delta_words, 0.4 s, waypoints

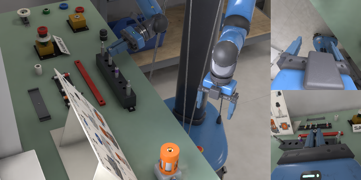R -68 1011 1391, -82 24 -52, -54 0 84, 11. L 282 998 1066, 0 100 0, -87 0 49, 94. Base. Camera 1980, 2 65 76, 100 -2 0

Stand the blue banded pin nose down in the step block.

R down 10 tipaway 0 close 11 L right 0 B500500500
